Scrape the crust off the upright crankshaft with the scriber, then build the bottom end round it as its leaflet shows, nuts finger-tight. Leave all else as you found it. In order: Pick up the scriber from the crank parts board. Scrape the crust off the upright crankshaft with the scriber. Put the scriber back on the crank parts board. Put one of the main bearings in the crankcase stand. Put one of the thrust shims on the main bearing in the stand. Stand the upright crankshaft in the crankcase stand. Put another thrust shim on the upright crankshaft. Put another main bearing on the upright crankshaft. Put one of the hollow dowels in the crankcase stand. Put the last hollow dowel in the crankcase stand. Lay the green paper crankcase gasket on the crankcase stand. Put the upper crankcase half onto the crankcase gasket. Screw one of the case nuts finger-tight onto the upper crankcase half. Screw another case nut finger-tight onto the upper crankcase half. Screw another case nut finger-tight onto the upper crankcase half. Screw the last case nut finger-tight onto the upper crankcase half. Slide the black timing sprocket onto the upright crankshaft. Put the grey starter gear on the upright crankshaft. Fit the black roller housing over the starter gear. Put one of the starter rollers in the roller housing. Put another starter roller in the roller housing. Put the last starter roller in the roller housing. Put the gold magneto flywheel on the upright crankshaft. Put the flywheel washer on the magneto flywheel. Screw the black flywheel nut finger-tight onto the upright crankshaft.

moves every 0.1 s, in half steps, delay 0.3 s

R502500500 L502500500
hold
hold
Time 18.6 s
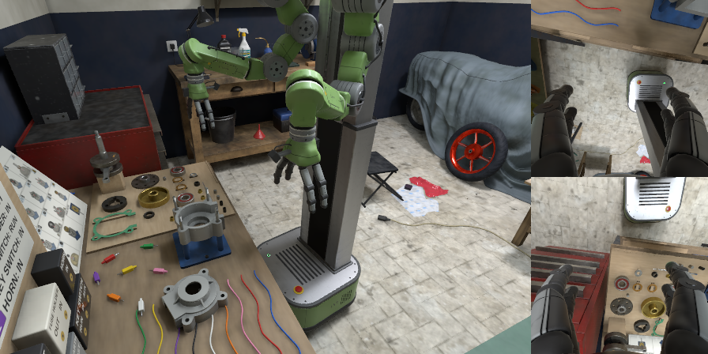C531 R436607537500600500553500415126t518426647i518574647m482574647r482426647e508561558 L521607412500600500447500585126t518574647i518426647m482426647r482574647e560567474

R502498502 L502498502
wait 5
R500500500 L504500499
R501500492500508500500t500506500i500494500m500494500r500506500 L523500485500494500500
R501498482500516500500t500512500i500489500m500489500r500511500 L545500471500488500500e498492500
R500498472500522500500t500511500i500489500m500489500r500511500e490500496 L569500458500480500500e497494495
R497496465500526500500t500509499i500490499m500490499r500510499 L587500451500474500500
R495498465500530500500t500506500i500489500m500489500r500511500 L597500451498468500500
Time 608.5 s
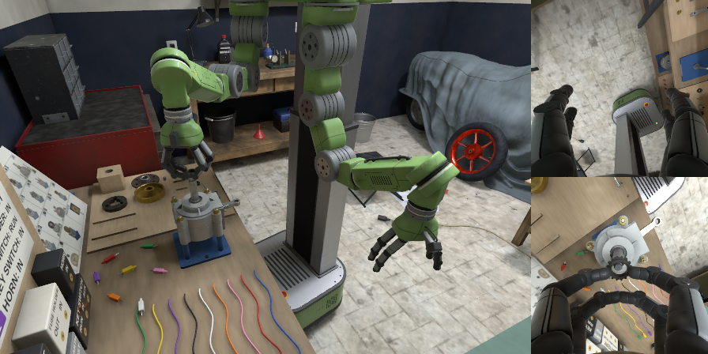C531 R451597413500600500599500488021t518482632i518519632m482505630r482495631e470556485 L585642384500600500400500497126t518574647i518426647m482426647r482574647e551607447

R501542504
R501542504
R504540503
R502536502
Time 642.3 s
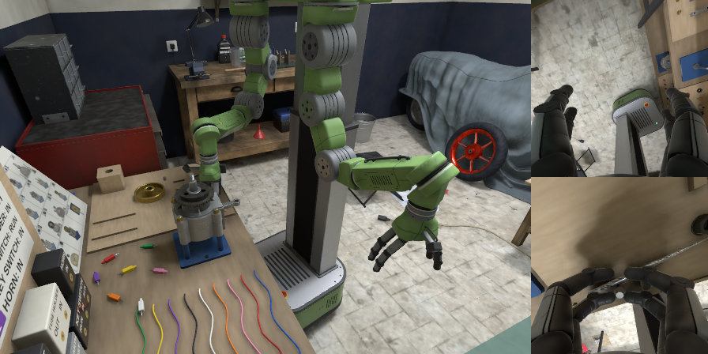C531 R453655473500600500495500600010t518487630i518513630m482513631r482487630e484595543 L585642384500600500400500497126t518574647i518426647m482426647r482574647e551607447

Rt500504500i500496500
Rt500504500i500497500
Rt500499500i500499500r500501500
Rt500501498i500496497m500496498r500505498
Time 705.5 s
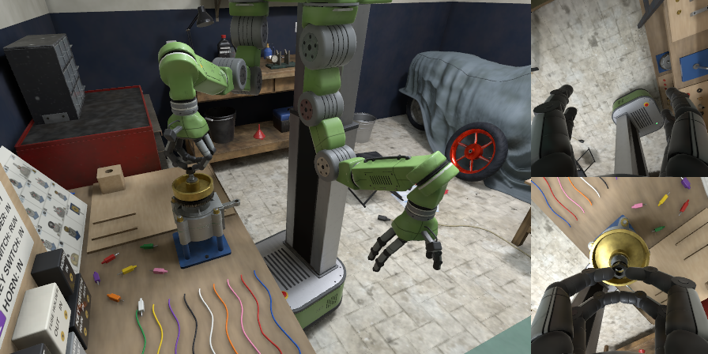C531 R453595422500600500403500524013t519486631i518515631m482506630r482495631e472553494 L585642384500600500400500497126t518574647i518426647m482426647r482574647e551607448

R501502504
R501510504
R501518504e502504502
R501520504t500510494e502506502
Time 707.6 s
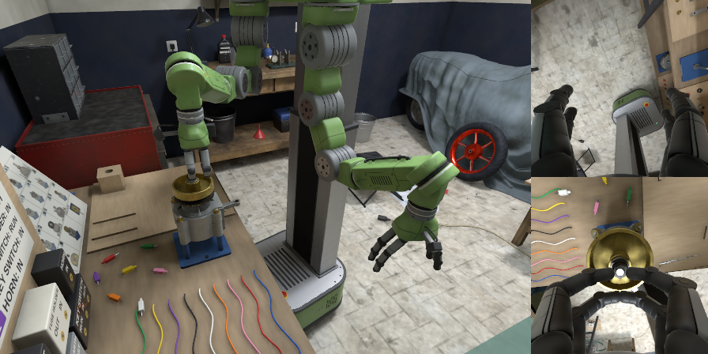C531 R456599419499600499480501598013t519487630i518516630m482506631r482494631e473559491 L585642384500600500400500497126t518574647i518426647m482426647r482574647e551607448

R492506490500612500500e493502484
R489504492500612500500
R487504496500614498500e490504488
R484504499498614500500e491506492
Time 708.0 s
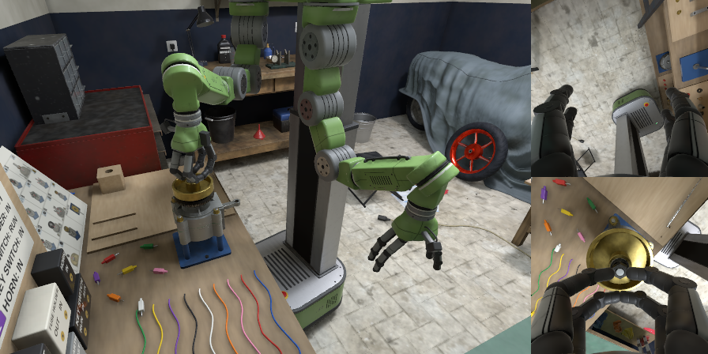C531 R455599415500600500557500582013t519487630i518516631m482506631r482494631e472559488 L585642384500600500400500497126t518574647i518426647m482426647r482574647e551607448

R486504501498612500500e492506497
R485506505500612500500e492504499
R486506510500614500500e492502501
R486504512500614500500e493506505
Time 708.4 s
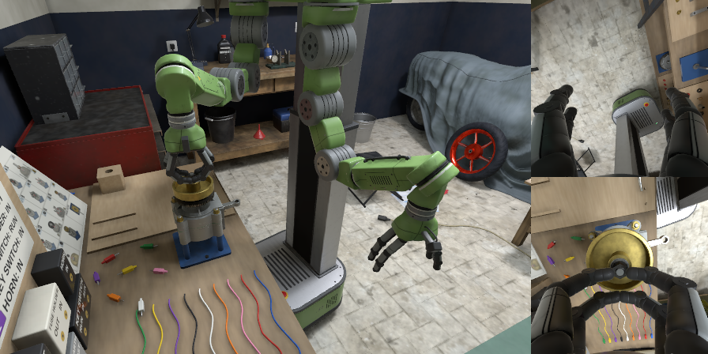C531 R452600413500600500599500516013t519487630i518516631m482506631r482495631e471559485 L585642384500600500400500497126t518574647i518426647m482426647r482574647e551607448

R489504514500612500500m500492496e495506507
R491506517500612500500e496506511
R494506519500612500500e497506514
R496506520500612500500e499504514
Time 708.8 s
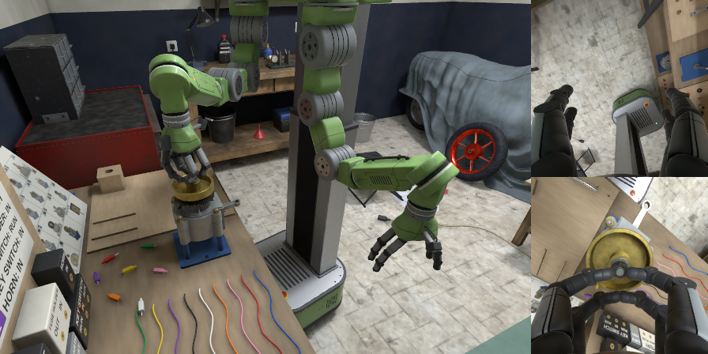C531 R449600414500600500580500440013t519486630i518516631m482506631r482495631e469559486 L585642384500600500400500497126t518574647i518426647m482426647r482574647e551607448

R500506520500612500500e503506515
R504506521500614500500e505506515
R507506520500614500500e505504515
R509504516502606500500e506508511
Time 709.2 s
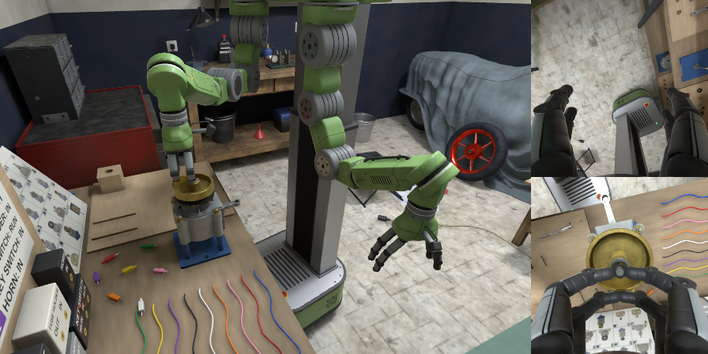C531 R447600417500600500513499401013t519486630i518516631m482506631r482494631e468560488 L585642384500600500400500497126t518574647i518426647m482426647r482574647e551607448

R508504512502568500500
hold
hold
hold
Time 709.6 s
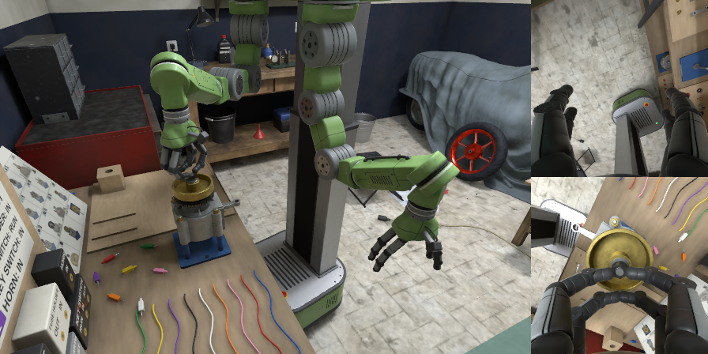C531 R448600421500600499439499421013t519486630i518516631m482506631r482494631e469560492 L585642384500600500400500497126t518574647i518426647m482426647r482574647e551606448

Rt500502499i500496499m500496498r500504498
Rt500501500i500499500m500499500r500501500
Rt500499500i500501500m500501500r500499500
Rt500498500i500502500m500502499r500499499
Rt500497500i500503500m500502499r500498499
R500502502500502500500t500497500i500503500m500503499r500497499
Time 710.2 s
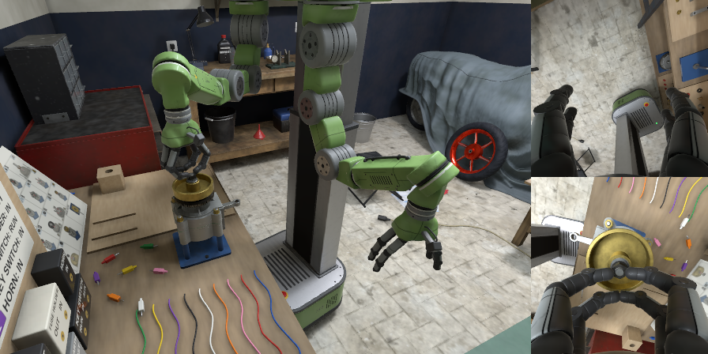C531 R449600421500600499430499428014t519486630i518516630m482506632r482494632e470561492 L585642384500600500400500497126t518574647i518426647m482426647r482574647e551606448

Rt500494500i500506500m500509500r500490500
Rt500496500i500504500m500510500r500490500
R501498504t500499500i500501500m500507500
Rt500502500i500497500
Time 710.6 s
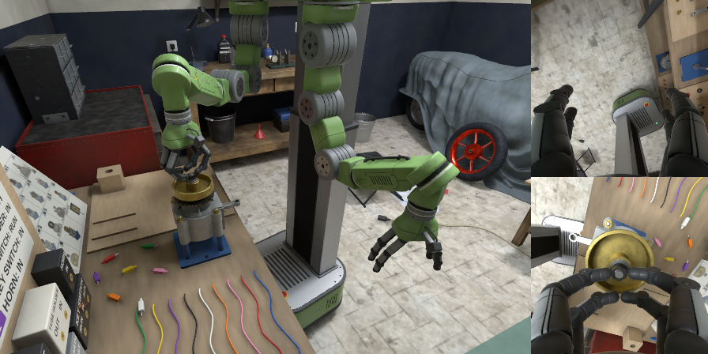C531 R449601421500600500430500429021t519483630i518519630m482510631r482491631e470562492 L585642384500600500400500497126t518574647i518426647m482426647r482574647e551606448

R498498500500476500500i500496500
R495498495500432500500
R494498491500400500500
R494498487500390500500
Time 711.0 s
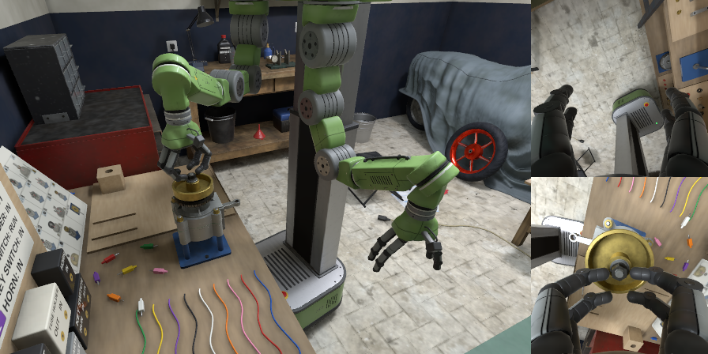C531 R449601421500600500431500428024t519481630i518520630m482518631r482482631e470562492 L585642384500600500400500497126t518574647i518426647m482426647r482574647e551606448

R499498486500388500500e500468490
R503498486498388500500e502466490 Le500504498
R506498487498388500500e502478490
R508498487498388500500e502488488
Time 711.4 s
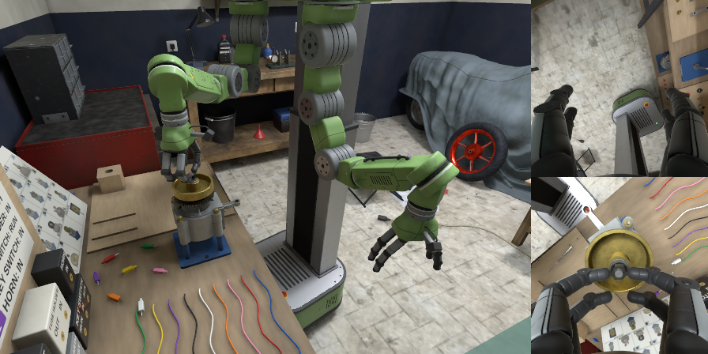C531 R447600418500600500493500400021t519481630i518518630m482518631r482482631e469558490 L585642384500600500400500497126t518574647i518426647m482426647r482574647e551606448

R512498490500390500500e504494489
R514496492500390500500e506500491
R517498495498388500500e507500493
R517496497498388500500e509500498
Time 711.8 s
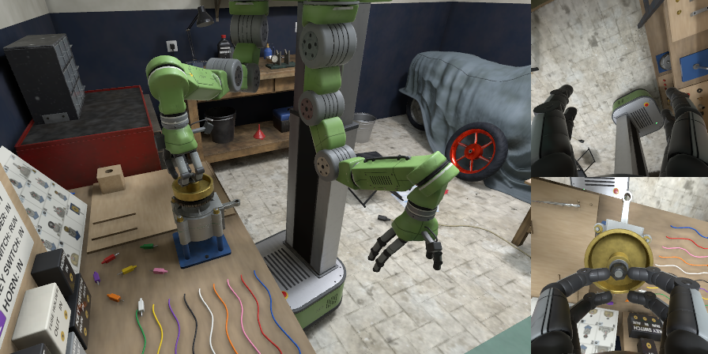C531 R449600415500600500568500426021t519481630i518518630m482518631r482482631e469553488 L585642384500600500400500497126t518574647i518426647m482426647r482574647e551607448

R518498503500388500500e510500500
R517498505500388500500e509500504
R517498509500388500500e509502506
R516498513498388500500e509506508
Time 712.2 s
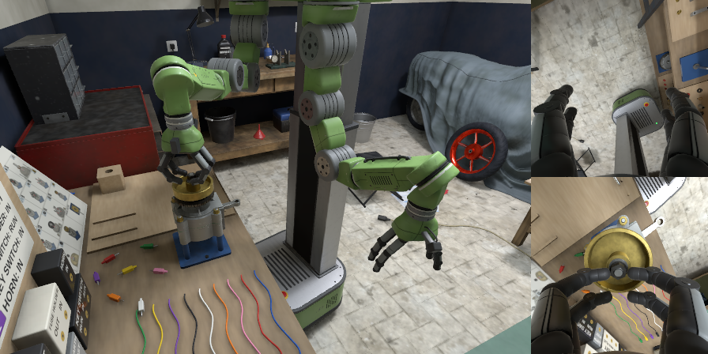C531 R452600413500600500600500498021t519481630i518518630m482518631r482482631e470552487 L585642384500600500400500497126t518574647i518426647m482426647r482574647e551607448

R514498515500388500500e508506512
R511498516500388500500e506504511
R509498518500388500500e506500513
R504500521500390500500e503504515
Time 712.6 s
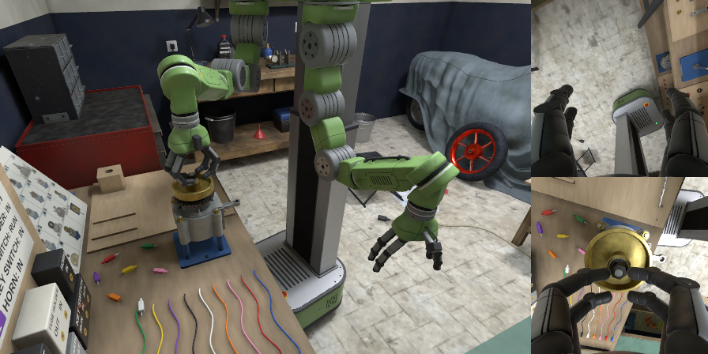C531 R455600415500600500571500571021t519481630i518518630m482518631r482482631e472553489 L585642384500600500400500497126t518574647i518426647m482426647r482574647e551607448

R500498520500388500500e501506514
R496498520500388500500e500504512
R494498519500388500500e500502512
R490498519500388500500e498502510
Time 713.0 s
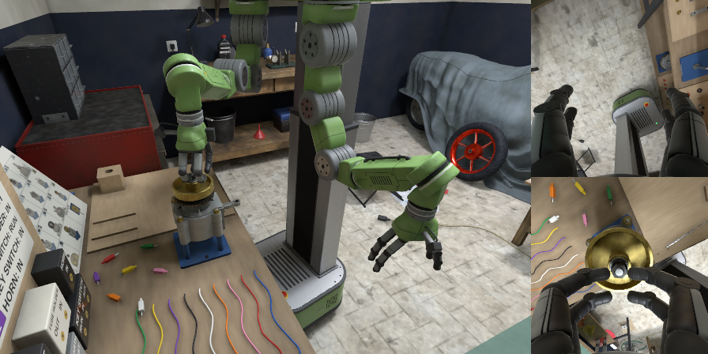C531 R456600418500600500498500600021t519481630i518518630m482518631r482482631e473554492 L585642384500600500400500497126t518574647i518426647m482426647r482574647e551607448

R489498516500390500500e497502508
R488498512500390500500e495498505
R490500508500412500500
R493498505500454500500
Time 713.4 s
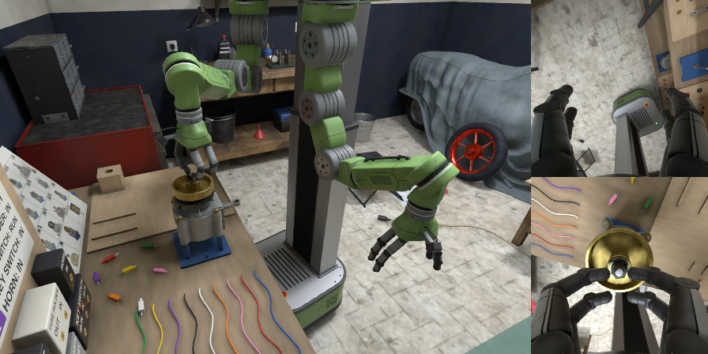C531 R455600421500600500426500568021t519481630i518518630m482518631r482482631e473555495 L585642384500600500400500497126t518574647i518426647m482426647r482574647e551607448

R497498504
hold
hold
hold
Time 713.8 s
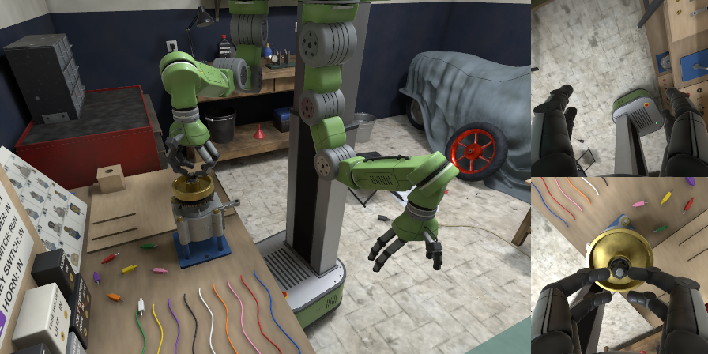C531 R453600422500600500403500524021t519481630i518518630m482518631r482482631e472554496 L585642384500600500400500497126t518574647i518426647m482426647r482574647e551607448

Rt500502501i500497500m500497500r500503500
Rt500504501i500495500m500495500r500505500
Rt500504500i500495500m500495500r500505500
Rt500504500i500501500m500495500r500505500
Rt500502498i500495498m500496498r500504498
R502500502500504500500t500502498i500493497m500496497r500504497
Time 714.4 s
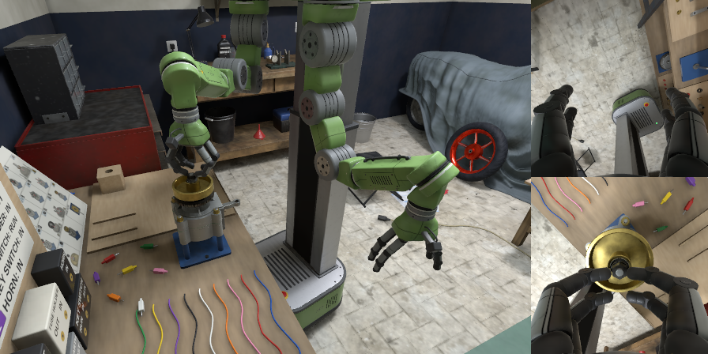C531 R453600422500600500403500524017t519483631i518516631m482516631r482484631e472554496 L585642384500600500400500497126t518574647i518426647m482426647r482574647e551607448

R502500502500514500500t500503498i500491496m500496497r500504497
R506500499500548500500i500493497m500497499r500503499
R511500496500586500500
R514500492500608500500
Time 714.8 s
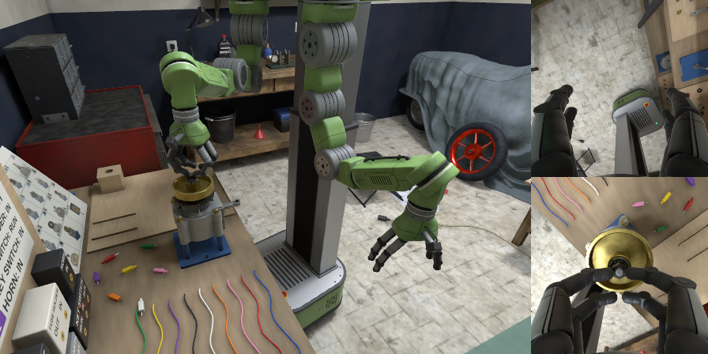C531 R453600422500600500403500525014t519485630i518515631m482510629r482489629e472554496 L585642384500600500400500497126t518574647i518426647m482426647r482574647e551607448

R512500490500612500500i500493497m500499500r500501500
R510500488500610500500t500504498i500492496m500498499r500502499
R507500485500610500500t500505498i500491496r500503499e502510480
R503500484500612500500t500505497i500490495m500497498r500503498e499504482
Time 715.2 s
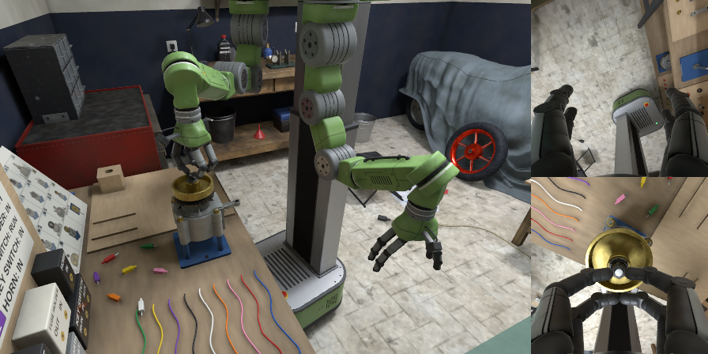C531 R455600421500600500429500570014t519485630i518515631m482508628r482492628e473557494 L585642384500600500400500497126t518574647i518426647m482426647r482574647e551607448

R499500486500612500500t500506497i500489495m500497498r500503498e497500483
R496500487500610500500i500488494m500496498r500504498e495502483
R492500486500610500500t500507497i500487494m500496498r500504498e495500485
R490500488498612500500t500507496i500486493m500495497r500505497e493502484
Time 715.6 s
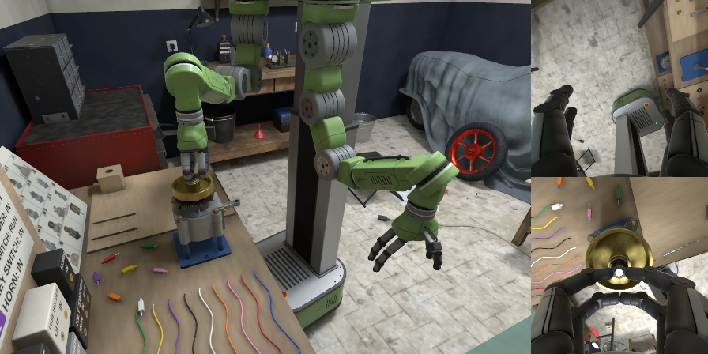C531 R456600418500600500501500600014t519485630i518515631m482507628r482493628e473559490 L585642384500600500400500497126t518574647i518426647m482426647r482574647e551607448

R487500492498612500500t500508496i500486492m500494497r500506497e492502488
R485502495500612500500t500508495i500485491r500506496e492502490
R484502497500610500500t500509495i500484491m500493496r500507496e492502490
R484502501500610500500i500483490m500492495r500508495e491502494
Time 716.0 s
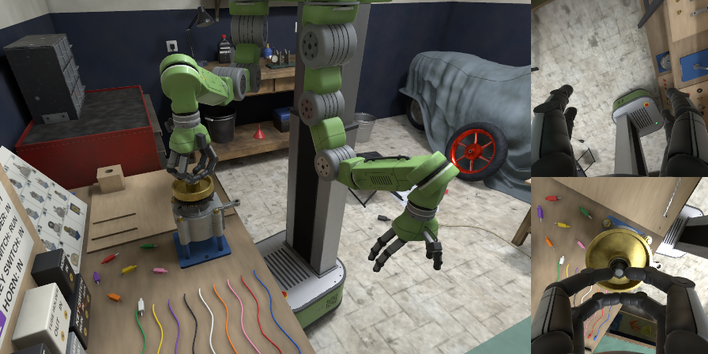C531 R455600415500600500572500569013t519486631i518515631m482506627r482494627e472559487 L585642384500600500400500497126t518574647i518426647m482426647r482574647e551607448

R483502505500610500500t500510495e492508499 Le500498498
R484502509500612500500t500510494i500482489m500491494r500509494e492506501
R486502512500612500500e493504505
R487502514498612500500e496500509
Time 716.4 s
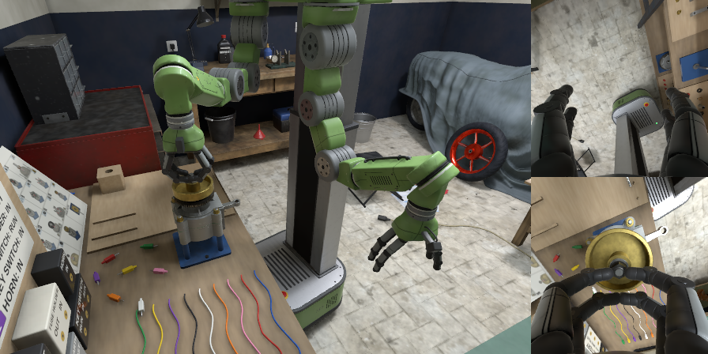C531 R452600413500600500600500496013t519486630i518515631m482506627r482494627e470559485 L585642384500600500400500497126t518574647i518426647m482426647r482574647e551607448

R489502516500610500500i500483490m500492496r500508496e498500512
R492502519500612500500e500504512
R496502520500612500500e501506514
R500502520500610500500t500510495m500493496e503504515
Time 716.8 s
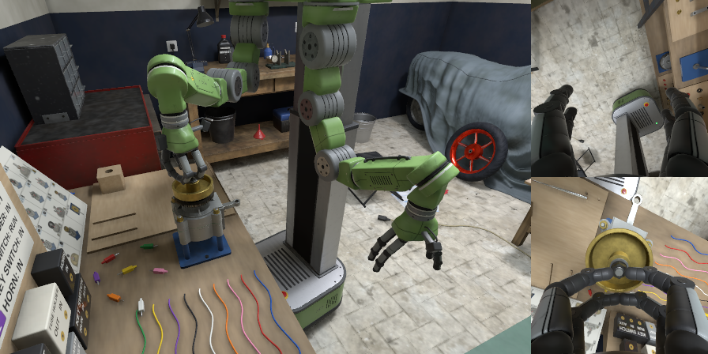C531 R448600415500600500566500425013t519485630i518514631m482506627r482494627e468559486 L585642384500600500400500497126t518574647i518426647m482426647r482574647e551607448

R502502521500612500500t500509495r500507495e505504515
R507502520500612500500e506508513
R509502518502604500500e506514509
R508502512502566500500e504512503
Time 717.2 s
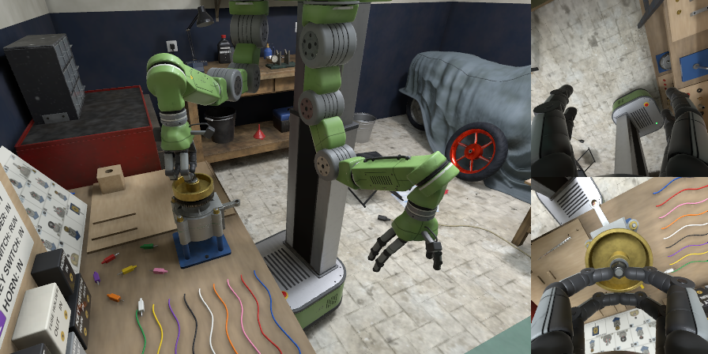C531 R447600418500600500493500400013t519485630i518514631m482505627r482494627e468560489 L585642384500600500400500497126t518574647i518426647m482426647r482574647e551607448

R503502505500526500500e502506500
hold
hold
Rt500507496i500488493m500495497r500505497
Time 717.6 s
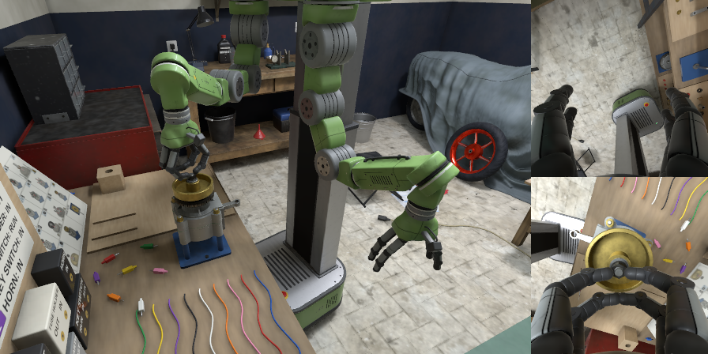C531 R448600421500600500430500428013t519485630i518514631m482505627r482494627e469562491 L585642384500600500400500497126t518574647i518426647m482426647r482574647e551607448

Rt500502499i500496498m500498499r500502499
Rt500499500i500501500m500501500r500499500
Rt500499500m500501500r500499500
Rt500498500i500503500m500502500r500498500
R501500504t500497501i500503501m500502500r500498500
Rt500495500i500505500m500506500r500494500
Rt500497500i500502500m500508502r500492502
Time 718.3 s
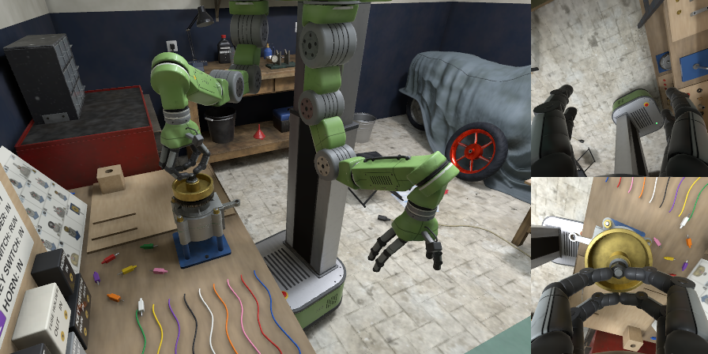C531 R448600421500600499430500429014t519484630i518514630m482507627r482493628e469562491 L585642384500600500400500497126t518574647i518426647m482426647r482574647e551607448

Rt499500500m500508503r500493502
Rt500502500r500495502
R500498502500492500500
R496498497500456500500m500502501
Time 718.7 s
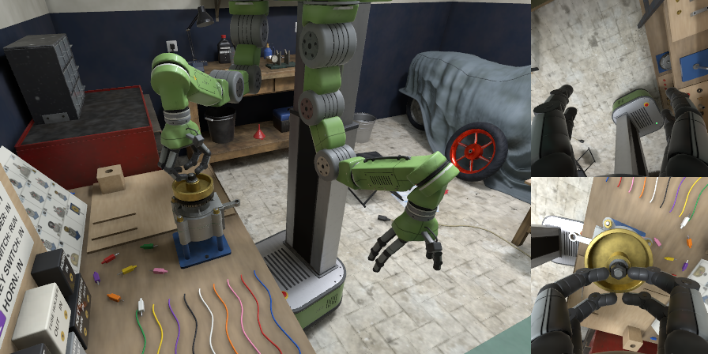C531 R448600421500600500430500429023t519480630i518519631m482512628r482487628e469562492 L585642384500600500400500497126t518574647i518426647m482426647r482574647e551607448

R494498491500414500500
R494498487500392502500m500501500
R497498485498388500500
R501498486498388500500
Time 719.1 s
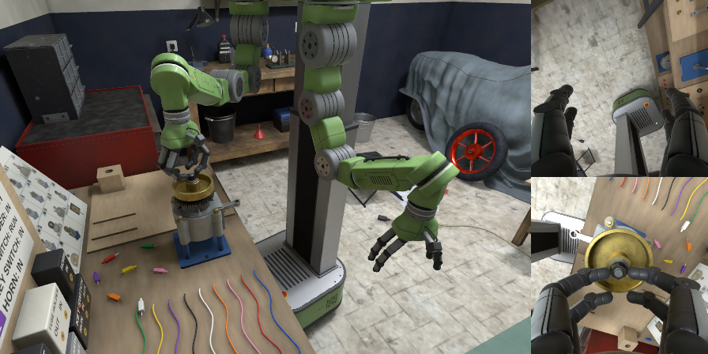C531 R448600421500600500439500420021t519482630i518519631m482517630r482483630e469561491 L585642384500600500400500497126t518574647i518426647m482426647r482574647e551607448

R502498488500390500500e501470492
R508498489500390502500
R512498488498388500500
R514498490498388500500e504498489
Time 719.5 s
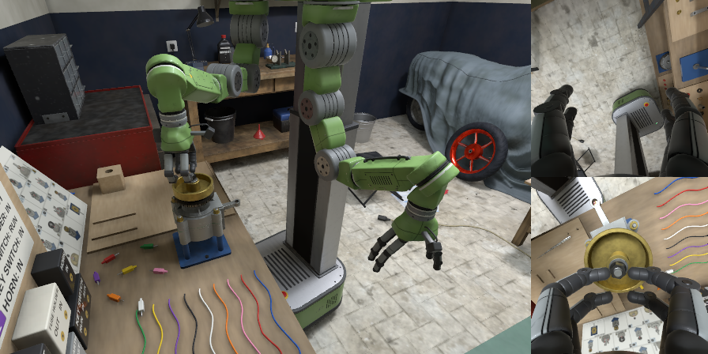C531 R447600417500600500514500401021t519482630i518518631m482518630r482483630e469556489 L585642384500600500400500497126t518574647i518426647m482426647r482574647e551607448

R515498495500388500500e506502491
R517498497500388500500e507502493
R516498499500390500500e509498498
R518498503498390500500e508502501
